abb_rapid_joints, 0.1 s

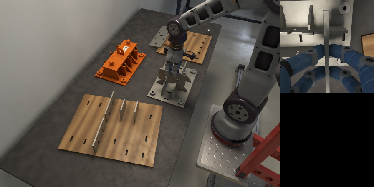R joints 19 0 133 0 47 -109, 618 -114 156, 0 0 -100, 0 100 0, 0, tips 18 -8 146, 18 8 146, -18 8 146, -18 -8 146. Torso joints 380. Base. Camera 468 618 840, 26 -60 -75, -92 -40 0
MoveAbsJ [19.2,0.2,132.6,-0.1,47.4,-108.9], vmax, fine, tool0;
g_MoveTo 0.0;
Set_thumb [18.2,-7.8,145.6];
Set_index [18.4,7.8,145.9];
Set_middle [-18.4,7.5,146.5];
Set_ring [-18.4,-8.0,146.1];
Set_torso [380.0];
Set_base [0.0,0.0,0.0];

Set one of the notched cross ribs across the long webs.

MoveAbsJ [19.1,0.4,133.0,-0.3,46.5,-108.7], vmax, fine, tool0;
Set_thumb [18.2,12.9,133.6];
Set_index [18.4,-22.2,126.8];
Set_middle [-18.4,-25.0,125.0];
Set_ring [-18.4,23.8,125.6];
Set_base [0.0,-0.3,0.0];
